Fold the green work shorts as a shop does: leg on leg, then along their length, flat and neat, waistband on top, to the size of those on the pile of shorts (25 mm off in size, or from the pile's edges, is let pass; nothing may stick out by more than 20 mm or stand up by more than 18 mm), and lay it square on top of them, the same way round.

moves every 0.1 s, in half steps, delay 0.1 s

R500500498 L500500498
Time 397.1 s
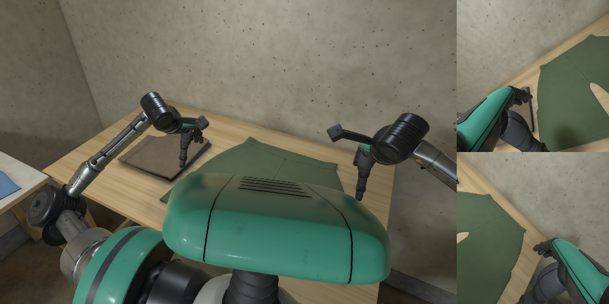C539 R577618368500600500534500594096t515488623i521606624m504606625r487607622l472604602e626605291 L471629409499600500466500406096t515512623i521394624m504394625r488393622l472396602e399628354

B498501499
B498507495
B498514489
B498522482
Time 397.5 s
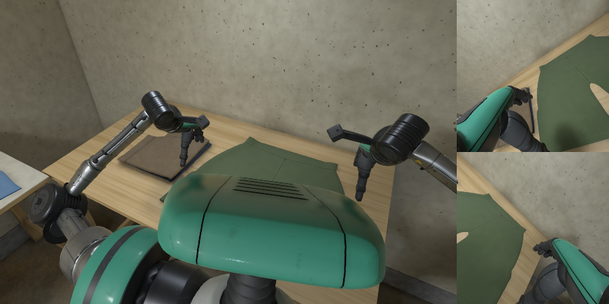C539 R577618368500600500536500593096t515488623i521606624m504606625r487607622l472604602e624605291 L471628410499600500465500406096t515512623i521394624m504394625r488393622l472396602e399628357

B500531475
B501539468
B502545463
B502551459
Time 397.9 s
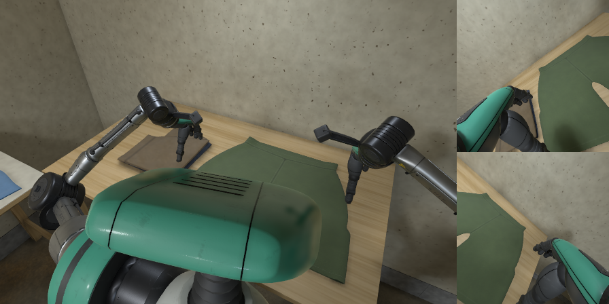C539 R571618366500600500543500590096t515488623i521606624m504606625r487607622l472604602e614605286 L469629416499600500458500409096t515512623i521394624m504394625r488393622l472396602e394628367

B502556456
B501559453
B501561451
B501563449
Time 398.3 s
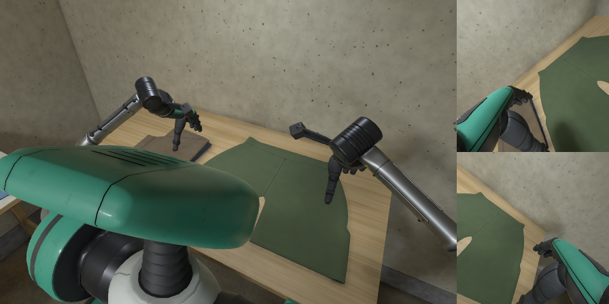C539 R561618365500600500554500584096t515488623i521606624m504606625r487607622l472604602e594605280 L466629428499600500446500416096t515512623i521394624m504394625r488393622l472396602e386628388

R500500500 L500500500 B502564448
B502563449
B501562451
B500559452
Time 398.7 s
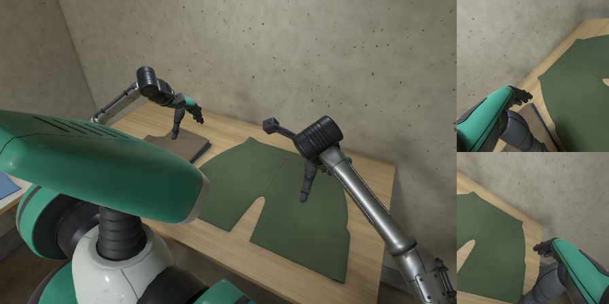C539 R549618365500600500566500575096t515488623i521606624m504606625r487607622l472604602e570605276 L465629441499600500434500425096t515512623i521394624m504394625r488393622l472396602e380628414

B501556454
B501551459
B500546463
B500540468
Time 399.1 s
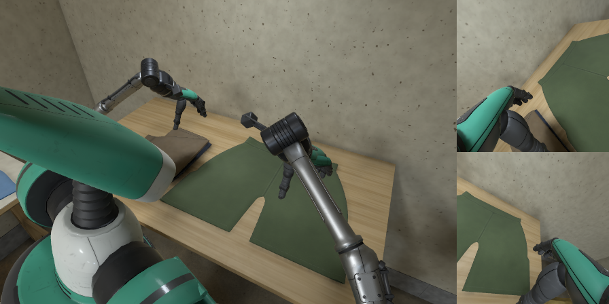C539 R540618366500600500575500566096t515488623i521606624m504606625r487607622l472604602e548605276 L466629453500600500425500434096t515512623i521394624m504394625r488393622l472396602e378628438

B500534473
B500526479
B499518485
B499510492
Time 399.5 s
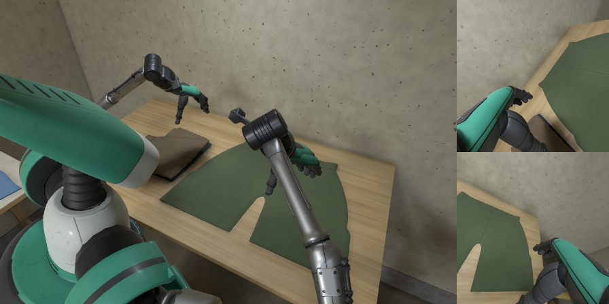C539 R534618368500600500580500560096t515488623i521606624m504606625r487607622l472604602e534605277 L467629460500600500420500440096t515512623i521394624m504394625r488393622l472396602e379628452

hold
hold
hold
hold
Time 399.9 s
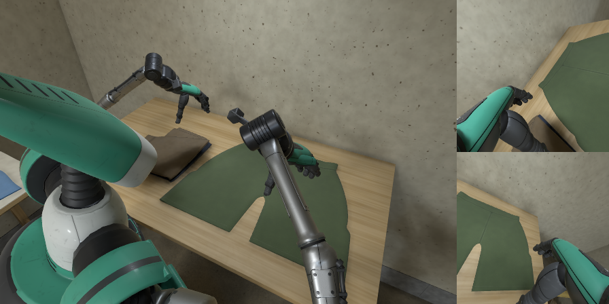C539 R534618367500600500581500559096t515488623i521606624m504606625r487607622l472604602e532605277 L468629460499600501420500440096t515512623i521394624m504394625r488393622l472396602e379628455

hold
hold
hold
hold
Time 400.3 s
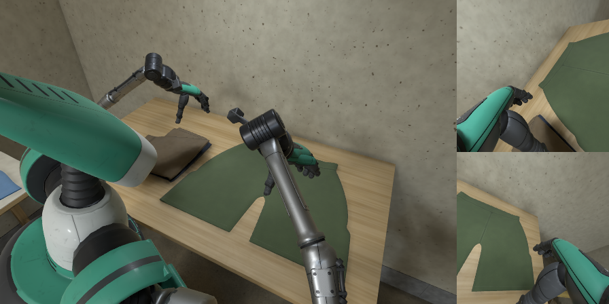C539 R534618367500600500581500559096t515488623i521606624m504606625r487607622l472604602e532605277 L467629460499600500420500440096t515512623i521394624m504394625r488393622l472396602e379628455

hold
R494502503500498503500
R487508506501496507500
R478514512504494513500
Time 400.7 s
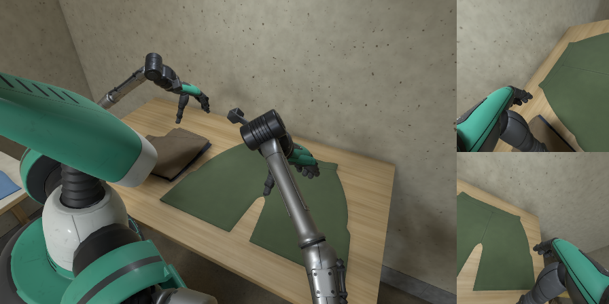C539 R533619368499600500580501560096t515488623i521606624m504606625r487607622l472604602e532605277 L467629460499600500420500440096t515512623i521394624m504394625r488393622l472396602e379628455

R470518517505494520500
R458522519505492526500e501504499
R448524523506488533500e501504501
R438524524507488540500e503510503
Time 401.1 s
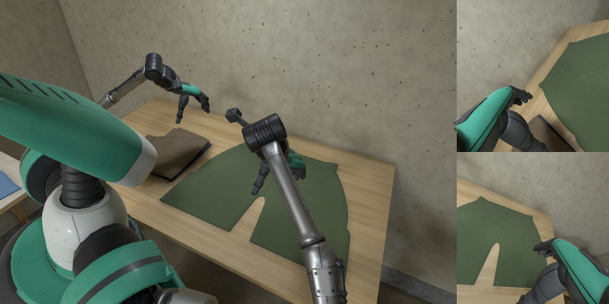C539 R525623372483599503575511565096t515488623i521606624m504606625r487607622l472604602e532607278 L468629460499600500420500440096t515512623i521394624m504394625r488393622l472396602e379628455

R427522526508490547500e504514504
R418514526509490554500e503514503
R410508526510492561500e503516503
R405496524510494570500e503518503
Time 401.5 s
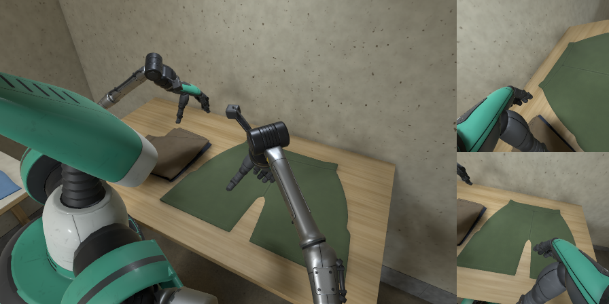C539 R508626378450586506562532572096t515488623i521606624m504606625r487607622l472604602e533609279 L468629460499600500420500440096t515512623i521394624m504394625r488393622l472396602e379628455

R405484524508498577500e504524504
R410468526505502582500e504524507
R418454526502506588500e504528504
R431438528499512593500e503526506
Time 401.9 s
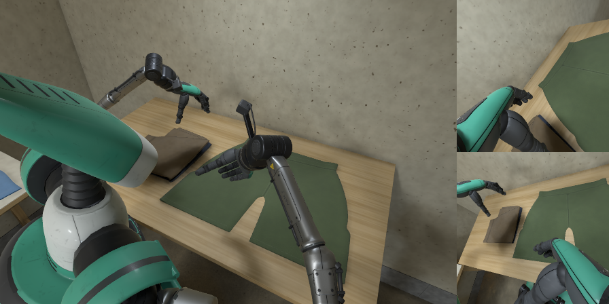C539 R486621383412546509536556574096t515488623i521606624m504606625r487607622l472604602e533613280 L468629460499600500420500440096t515512623i521394624m504394625r488393622l472396602e379628455

R450428532496516599500e501528504
R477422537490520601500e501528504
R505424544483524605500e501530504
R533434551477528608500e500534506
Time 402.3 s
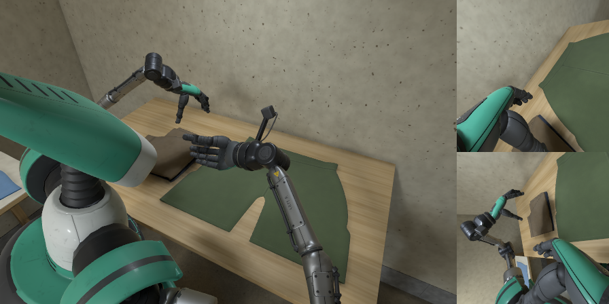C539 R477605390402487518503571570096t515488623i521606624m504606625r487607622l472604602e534618282 L467629460500600501420500440096t515512623i521394624m504394625r488393622l472396602e379628455

R560448559470530609500e498532504
R579470563463532610500e498532504
R595496568457532610500e498532507
R603522571451532610500e498528510
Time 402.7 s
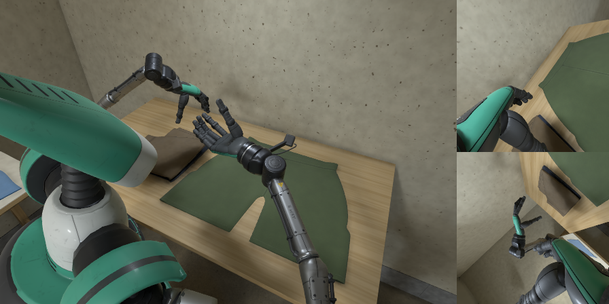C539 R489591402444430544459570559096t515488623i521606624m504606625r487607622l472604602e534624283 L468629460499600501420500440096t515512623i521394624m504394625r488393622l472396602e379628455

R603542571443532609500e498520513
R590566566437530609500e501518518
R572584558434528606500
R549600553430524602500e503508533
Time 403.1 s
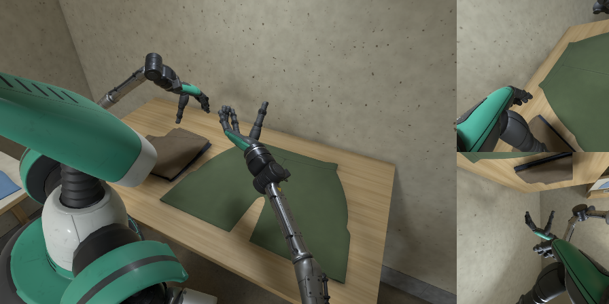C539 R515602420522444580422539549096t515488623i521606624m504606625r487607622l472604602e534629286 L467629460499600501420500440096t515512623i521394624m504394625r487393622l472396602e379628455

R521600543431522596500e502502544
R491598532429516589500e502498550
R468588518430514580500e500494554
R446578506430508569500e499490558
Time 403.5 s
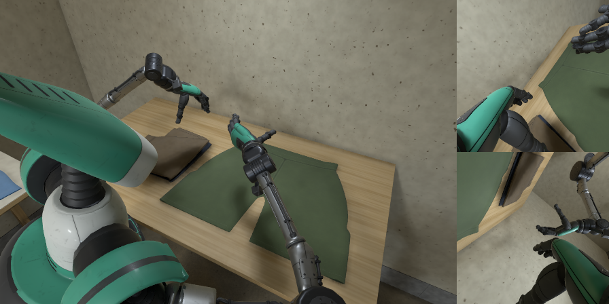C539 R520626429550514585413505550096t515488623i521606624m504606625r487607622l472604602e534630295 L468629460499600501420500440096t515512623i521394624m504394625r488393622l472396602e379628455

R430566491432506562500e497488557
R422554480434502555500e495486554
R419540468437500547500e494486549
R418528458439498540500
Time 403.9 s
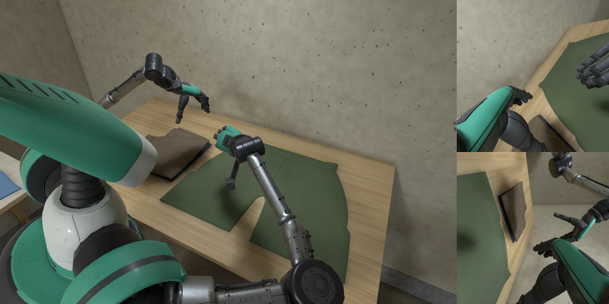C539 R504641426533571563416492553096t515488623i521606624m504606625r487607622l472604602e534628306 L468629460499600501420500440096t515512623i521394624m504394625r488393622l472396602e379628455

R421522453442496534500
R430510453446494527500
R440504452452492522500
R447498454460492518500
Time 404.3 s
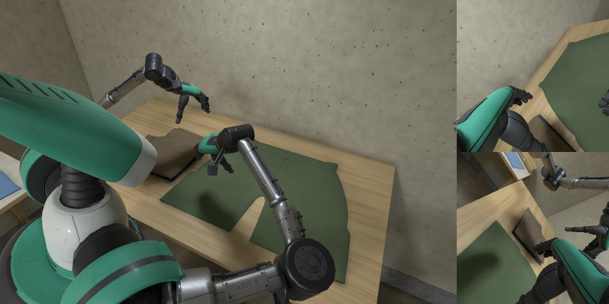C539 R489646417514593533416494554096t515488623i521606624m504606625r487607622l472604602e532625315 L467629460499600501420500440096t515512623i521394624m504394625r488393622l472396602e379628455

R457494458464494514500
R466492466471494510500
R474494472477494507500
R484496479486496505500
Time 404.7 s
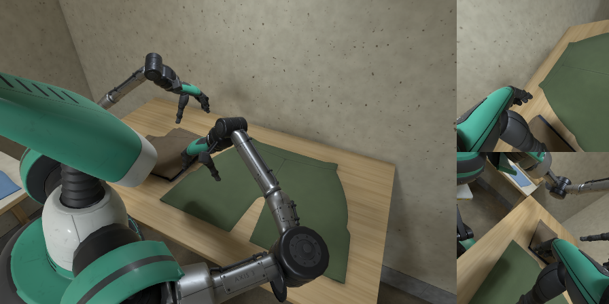C539 R479646407502600508414498550096t515488623i521606624m504606625r487607622l472604602e531623321 L467629460499600501420500440096t515512623i521394624m504394625r488393622l472396602e379628455

R491496490491498502500
R496498496
hold
hold
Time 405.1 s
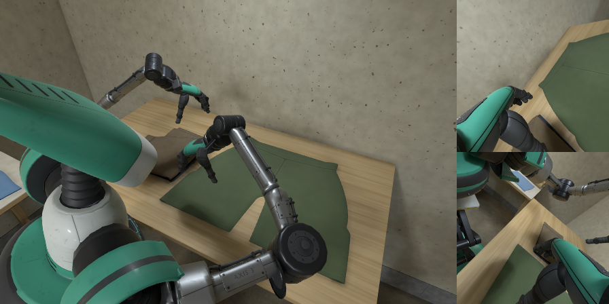C539 R476645404500600500413500549096t515488623i521606624m504606625r487607622l472604602e530623322 L468629460499600500420500440096t515512623i521394624m504394625r488393622l472396602e379628455

hold
R491502502t500505501i500495501m500494500r500494500l500496502 L510500505503506500500t500495501i500505501m500506500r500506500l500504502
R483506508t500511501i500489501m500489500r500489500l500492504 L519500509504512502500t500489501i500511501m500511500r500511500l500508504
R477508510t500511501i500488501m500488500r500488500 L526502511506516500500t500489501i500512501m500512500r500512500
R475508512t500513500i500488500m500488500r500488500l500495502 L528504513506516500500t500487500i500512500m500512500r500512500l500505502
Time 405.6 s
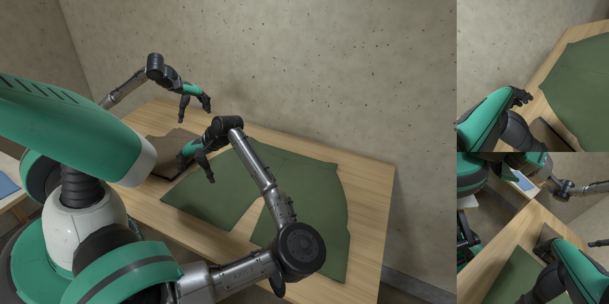C539 R474646404500600500413500549091t515493624i521599625m504600625r488601622l472600604e530623323 L469629461499600502417500444091t515507624i521401626m504400625r488399622l472400604e381629455

R474510510t500512500i500489500m500488500r500488500l501494503 L530506516508518500500t500488500i500511500m500512500r500512500l501506503
R473510512t500512500i500489500m500488500r500488500l501490503 L532508517508520500500t500488500i500511500m500512500r500512500l501510503
R471512513t500505500i500498500m500499500r500494500l500490502 L535510517508522500500t500495500i500502500m500501500r500506500l500510502
R471514513t500515499i500494500m500497500r500496500l500492501 L536514519510522502500t500485499i500506500m500503500r500504500l500508501
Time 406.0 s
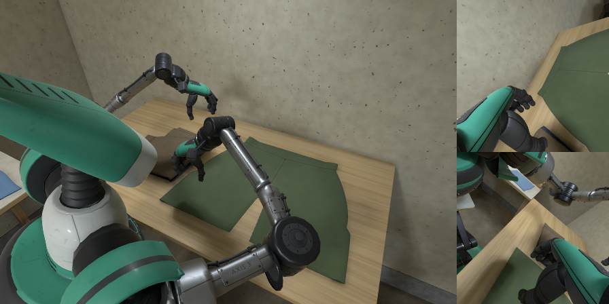C539 R469648407500600500413500549060t515509624i521584626m504585625r488585622l473591608e528623327 L476630465499600507411502455060t515491624i521416626m504415625r488415622l473409608e386631456

R471518513t500502500i500497500m500497500 L537518520510524502500t500498500i500503500m500503500
R471518513t500508499i500494499l500498500 L537522520510526502500t500492499i500506499l500502500
R471520513t500496500i500500499 L539524522511526501500t500504500i500500499
R471522513i500501500 L540526523511526501500i500499500
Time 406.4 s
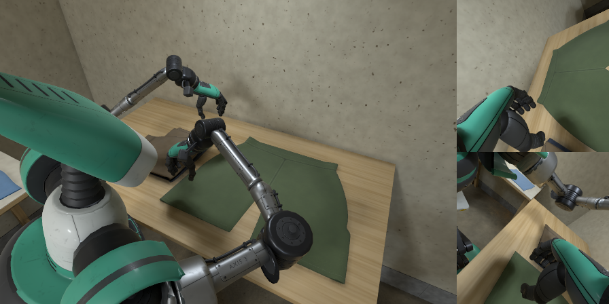C539 R463652410500600500413500549048t515517624i521579625m504581625r488581622l473583609e526625331 L484634469499599514404503472048t515483624i521421625m504419625r488419622l473417609e391633456

R471522513 L543530523511528501500
R473522512 L541532524511528501500
R473524512t500499500 L541534524511528501500t500501500
R475526512 L541536524511528501500
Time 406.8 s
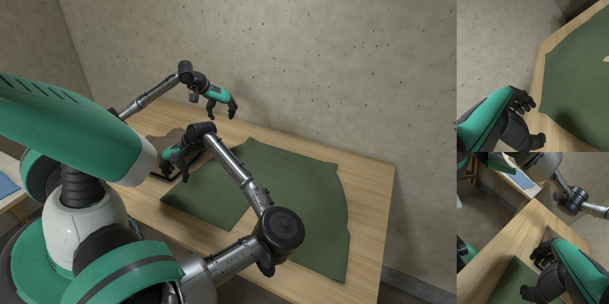C539 R457657413500600500413500549051t515514624i521580625m504581625r488581622l472583609e523626335 L493640475502598521400503492051t515486624i521420625m504419625r488419622l473417609e397635455

R477526510 L541538524511528501500
R478528509 L541540524510528502500
R480526508 L540538526510528502500
R481526506 L539538524511526501500
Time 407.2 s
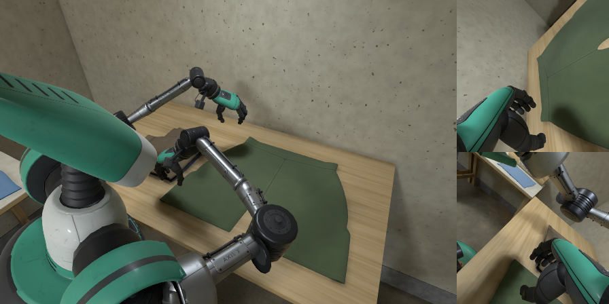C539 R452662415500600500413500549052t515514624i521580625m504581625r488581622l472583609e520629338 L502648481506596528401502513051t515486624i521420625m504419625r488419622l473417609e404638454

R484528506e494506508 L536540524510524499500
R486528505 L534542523510522499500
R488528505 L534546523509518498500
R488528505 L532550523506516497500
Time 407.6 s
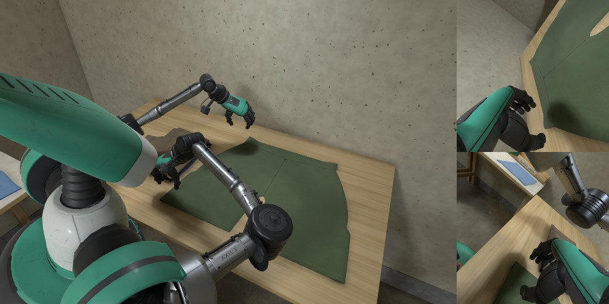C539 R449668417500600500413500549052t515514624i521580625m504581625r488581622l472583609e519631340 L510657486511594533405500531051t515486624i521420625m504419625r488419622l473417609e411640453

R490530504 L527554521506514497500
R489528502 L527554521506514497500
R491526502 L525552518506512497500
R494524503 L523548517506510497500
